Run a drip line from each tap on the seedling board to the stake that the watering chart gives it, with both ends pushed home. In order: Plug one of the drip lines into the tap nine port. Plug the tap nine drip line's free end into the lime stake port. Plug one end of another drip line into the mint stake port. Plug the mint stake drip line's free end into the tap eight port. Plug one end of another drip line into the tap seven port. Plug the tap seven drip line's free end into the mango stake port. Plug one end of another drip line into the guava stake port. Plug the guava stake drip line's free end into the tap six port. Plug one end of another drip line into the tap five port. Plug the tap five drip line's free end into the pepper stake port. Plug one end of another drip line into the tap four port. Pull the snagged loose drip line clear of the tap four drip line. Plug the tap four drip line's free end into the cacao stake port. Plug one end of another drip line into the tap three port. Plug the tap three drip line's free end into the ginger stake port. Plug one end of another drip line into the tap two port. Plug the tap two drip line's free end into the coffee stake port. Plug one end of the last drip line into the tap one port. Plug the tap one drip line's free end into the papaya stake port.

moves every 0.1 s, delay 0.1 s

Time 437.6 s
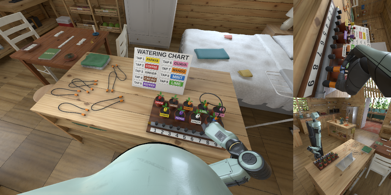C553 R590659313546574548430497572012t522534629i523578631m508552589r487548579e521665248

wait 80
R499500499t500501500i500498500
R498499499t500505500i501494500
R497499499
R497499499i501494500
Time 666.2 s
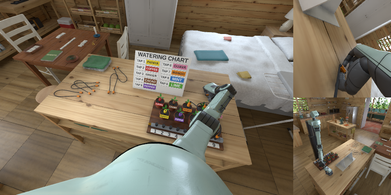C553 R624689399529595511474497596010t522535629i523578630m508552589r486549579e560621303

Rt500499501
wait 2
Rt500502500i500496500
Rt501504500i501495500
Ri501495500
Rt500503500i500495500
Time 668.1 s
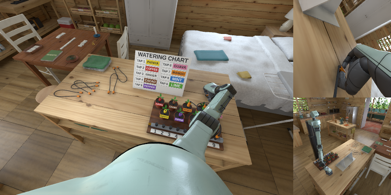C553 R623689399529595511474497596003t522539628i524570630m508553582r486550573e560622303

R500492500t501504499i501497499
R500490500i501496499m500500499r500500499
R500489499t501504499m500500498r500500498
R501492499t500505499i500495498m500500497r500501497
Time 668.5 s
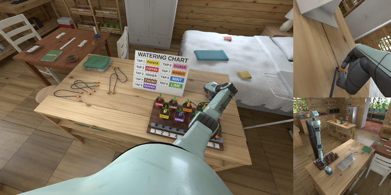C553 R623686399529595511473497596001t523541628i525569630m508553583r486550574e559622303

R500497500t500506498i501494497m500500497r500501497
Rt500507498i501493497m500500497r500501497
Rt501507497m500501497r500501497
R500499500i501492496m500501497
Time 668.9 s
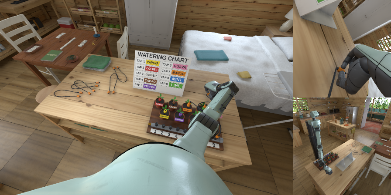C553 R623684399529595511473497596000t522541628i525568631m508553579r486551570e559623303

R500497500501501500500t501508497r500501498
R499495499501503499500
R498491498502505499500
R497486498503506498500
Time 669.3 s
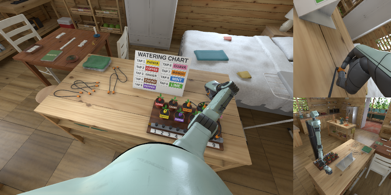C553 R623683399530595511476496597001t523541629i524568631m508554577r486552568e558625302

R496482497504508498500t501509496i502491495m500500499
R496479496505511498500t501510495i502489494
R496476496505513499500t501512494i503488493
R496475496505513500500i503487493
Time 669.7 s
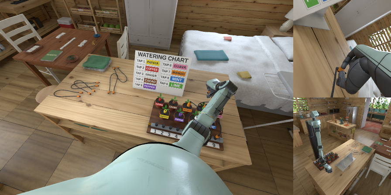C553 R622675398534593513488491599000t523541629i524568631m508554576r486552567e552634298

R496475496505513500500t501513493i502487492m500500501
R497476497504513501500t501514493r500499501
R497477497505512501500i501486492
R497477496505512501500t502515492i503486491
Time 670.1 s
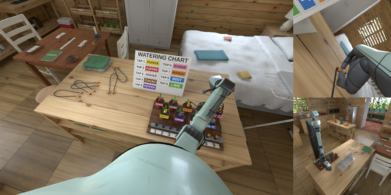C553 R621664396536593513508483598000t523541629i524568631m508554576r486552568e547639295

R496478495505512502500
R496478495506512502500t501516491i503485490
R495480495507512502500
R495481494507511502500t501517491i501484490r500501499
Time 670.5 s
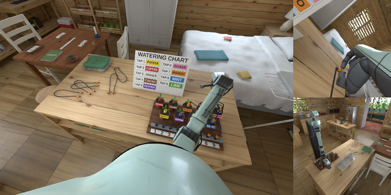C553 R619654394536592515527475593000t523542629i527568631m508554577r486551568e544642294

R494481494506511502500
R494480494507511502500
R493481494508511502500
R493482494508511502500
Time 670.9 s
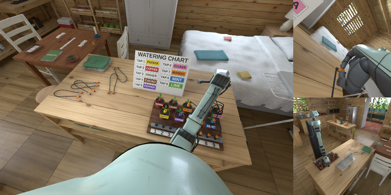C553 R617645391536591519543466583000t522542629i526568631m508554577r486552567e540645293

R493481494508510503500
R493482493508510503500
R493483493508510502500
R493483493509510502500
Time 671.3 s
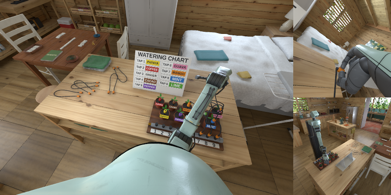C553 R614636388535590526557458570000t522542629i526568631m508554577r486552567e537647292

R492483493509510503500
R492483493509509503500
R493484493509509503500t503517491m500500499
R493485493509509503500
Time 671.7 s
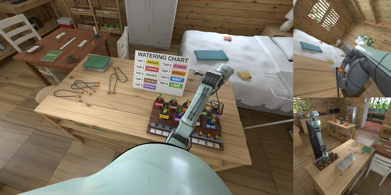C553 R610629385536587533568451554000t522542629i526568631m508554577r486552567e533649291

R493486492510509503500
R492487492510509502500
R490488491510508503500
R489489489510508503500
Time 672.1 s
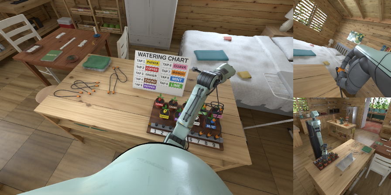C553 R607623382538583541577447536000t522542629i526568631m508554576r486552567e530651290

R489490487510508503500
R488490487511508503500
R488490487511508503500
R488491486511507503500
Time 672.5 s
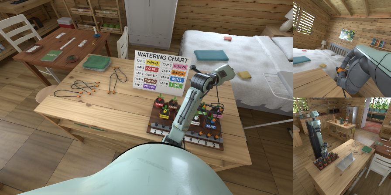C553 R603618376539577550583447517000t522542629i526568631m508554576r486552567e526653287

R487491487511507503500
R487492487511507503500
R487491487511507503500
R487492486511507503500
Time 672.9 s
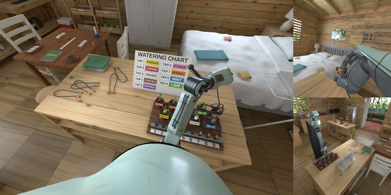C553 R597614370542570558586449499000t522542629i526568631m508554576r486552567e521656284

R487493485511507503500
R486495485512506503500t504517491
R486495485512506503500
R487495484511507503500
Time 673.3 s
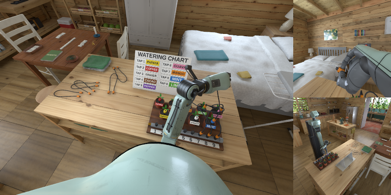C553 R592612364545561565587455481000t522542629i526568631m508554576r486552567e516659279

R487497484511507503500
R487499483512506503500
R487501482512506503500
R487501482511506503500
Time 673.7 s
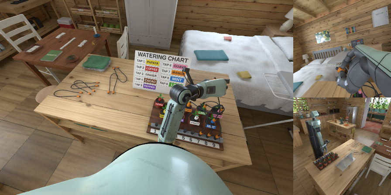C553 R587611356550551570586464465000t522542629i526568632m508554576r486552567e512662274

R486501481511506502500
R485502481512507502500t504516491i503483488
R484502480512507502500
R484503480512506502500
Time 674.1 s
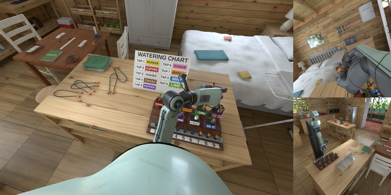C553 R581612348555540573583475451000t522543629i525568632m508554576r486552567e507664266

R484503479512506501500
R483503478512506501500
R485503480512505501500
R488502483510504501500
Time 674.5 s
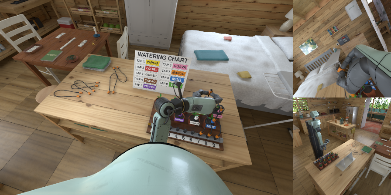C553 R575614339561528574578488439000t522543629i524568632m508554576r486552567e502666256

R491502487508503500500
R492501490506503500500
R494500493503502500500
hold
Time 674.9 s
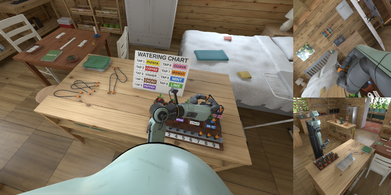C553 R571615333565519573575497434000t523543629i524568632m508554576r486552567e501667250

hold
hold
B496500500
B485500500
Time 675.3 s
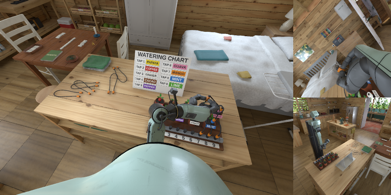C553 R571615332566519573575497433000t523543629i524568632m508554576r486552567e500667249

B473500500
B468500500
B473500500
B485500500
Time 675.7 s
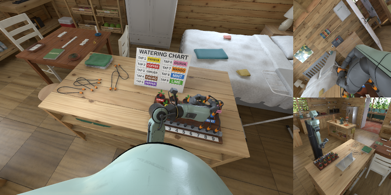C553 R571615333566519573575498433000t523542630i524569632m508554576r486552567e501667252

hold
Rt503519490i504481487
Rt500513493i502488494
hold
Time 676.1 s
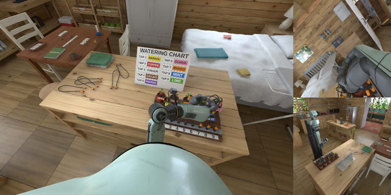C553 R571615332566519573575497434000t525548626i526561627m508554576r486552567e501667248

R500499498t500513493
Rt501514492i502488493
Ri502487493
Rt501515492
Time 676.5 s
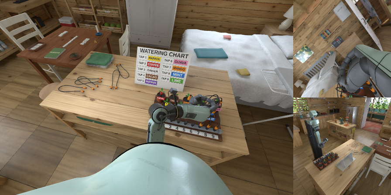C553 R571614332566519573575497434000t524548627i526561628m508554576r486552567e501667249

hold
Ri503487492
Rt502516491i503486492
hold
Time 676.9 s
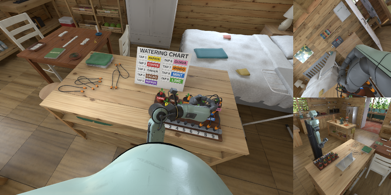C553 R571614332566519573575497434000t523548628i526561629m508554576r486552567e501667250

hold
Rt502517490
Ri503486491
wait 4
R499504497499500501500t501514492i502489493m500500501r500499501
R497509495498499502500t500504497i500500497m500499506r500498505
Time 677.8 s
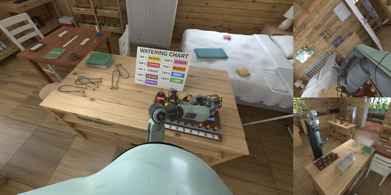C553 R571614332566519573575497434000t523548628i526561629m508554576r486552567e501667249

R495514492498498503500t499491500i498513501m500499512r500499506
R494518489497498504500t499486502i497517501m500501509r500497509
R493523486495498505500m500500506r500498508
R493527485494499506500t500493501m500500503
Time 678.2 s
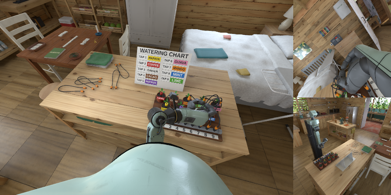C553 R569621329563524574576498435002t523541628i524572630m508553586r486550574e500667243

R494531488494499506500
R495533490494499507500t500500499m500500502
R497534493493500507500
R498534495492501507500
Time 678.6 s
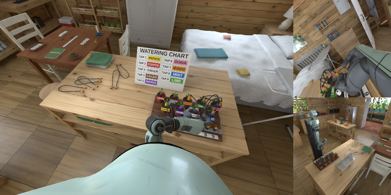C553 R566634323559536572578500437012t522534629i523578630m508553589r486548580e499667232

R499534497492501507500
R500534498493501506500
R500530499494502506500
R500524499494502505500
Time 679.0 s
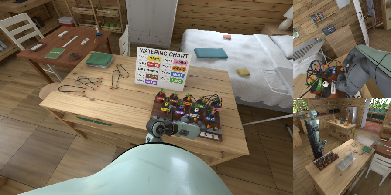C553 R565650321556549567577500436011t522535629i523578630m508553590r486548580e498666228

R499518500496501504500
R499512500497500503500
R500506499
hold
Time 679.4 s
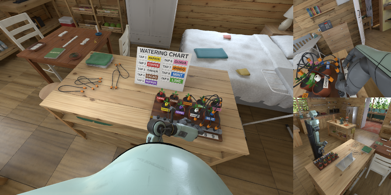C553 R565659321554557562576500434011t522535629i523578630m508553590r486548580e498666228

hold
hold
Rt500499502i499501503
Rt501492509i498510512
Rt500477519i496528519
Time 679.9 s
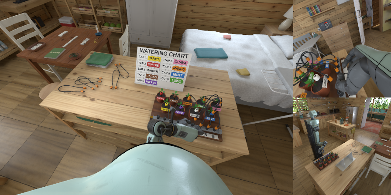C553 R565660321553557562576500435013t522534630i523580633m508553590r486548580e498666228

Rt501465518i497537515
Rt498465509i499532505
Rt498477501
Rt497488498i501506498
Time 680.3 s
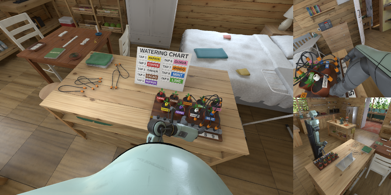C553 R565660321553557562576500435073t522495649i519621650m508553590r486548580e498666228

hold
hold
hold
R501499501499500500500t500504501i500498500
R502498501498499500500t500508501i500495500
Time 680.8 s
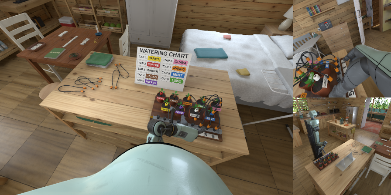C553 R565660321553557562576500435079t520487648i520620650m508553590r486548580e498666228

R503497502498498500500t500510501i500493500
R504496502498497501500t499510500i499496498
R505495501496496501500t500510500
R506496502495496500500t500511500i500496499
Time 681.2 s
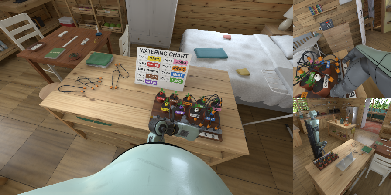C553 R566658322551560562577499437063t520499649i520610651m508553590r486548580e498667229

R506498503495496500500t500511500i500493500
R504499504495496501500t500510500i500490500
R503500504495496501500t500510500i500490500
R503502504495496500500t500509500i500490500
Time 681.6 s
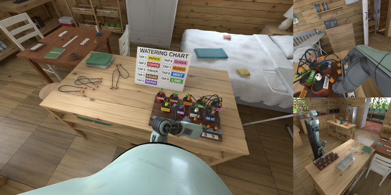C553 R568658323547565560581495442046t520512649i519602650m508553590r486548580e497667232

R503503504495496500500t500509500i500489500
R503503504495496500500t500509500i500489500
R503504504495496500500t500509500i501489500
R502504504495496501500t500510500i501489500
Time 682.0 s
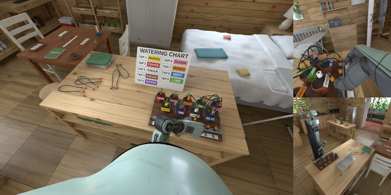C553 R569659324543570558585491448029t520523649i520589650m508553590r486548580e498667234

R502503504495496501500t500509500i500495500
R503503504495495500500t500504500i500495500
R503503504495495500500t500500499i500499500
R502503503495496500500t500507498i501491498m500500499r500500499
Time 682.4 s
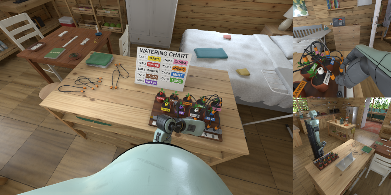C553 R571661326538574555588488455014t520533649i520580650m508553590r486548580e498667236

R502503503495496500500t500501500i500498500m499500500r500501500
R503504504495496500500t500504499i500495499m500500499
R503504504496496500500t501511497i502489497m500500497r500501497
R503503504496495500500t500501500i500499500m500500501r500499500
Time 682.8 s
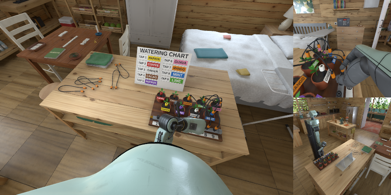C553 R572662328535579551591485462009t519536648i521575650m508553589r486549579e498667238

R502503503496496500500t500496502i499506502r500499501
R502502503497497500500t499493502m500500502
R501502502497498500500
R501501501498498500500
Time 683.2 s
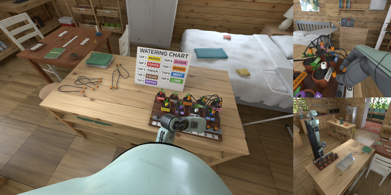C553 R573664329531582548593483468008t520536649i521576650m508553590r486548579e499667239

hold
hold
R500500500
hold
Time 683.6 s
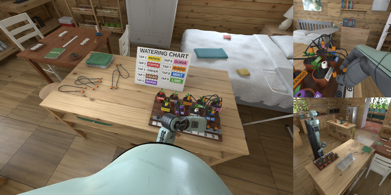C553 R573664329531583548594482470010t519536648i521577651m508553590r486548580e499667239

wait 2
R500501500
R501501501
R501502502
R501503503
R501503503
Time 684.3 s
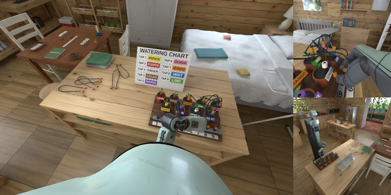C553 R573665330531583547594482470010t519536648i521577651m508553590r486548580e499667239

R502502503
R502503503500500501500
R502504504
R502503504
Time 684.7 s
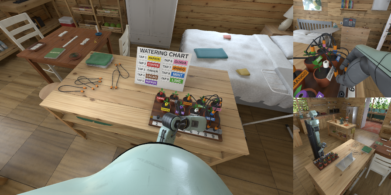C553 R574666331530583547594483470010t519536648i521577651m508553590r486548580e499667240

R502503504
R501504504
R501504503
R502503503
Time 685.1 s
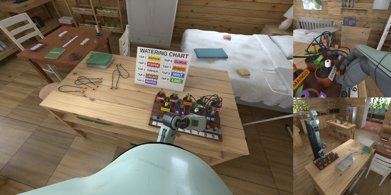C553 R575668333530583547594483470010t519536648i521577651m508553590r486548580e500667241

R502503503
R501503502i500501499
R501502501
hold
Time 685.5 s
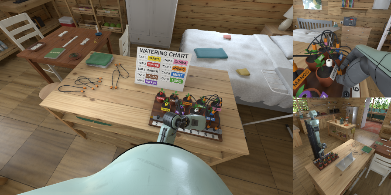C553 R575669334530583547594483470010t519536648i521577650m508553590r486548580e500667242

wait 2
Rt500503500i500499500
Rt500504500i500498501
Rt500504500i500498501
Rt500504500i500496500
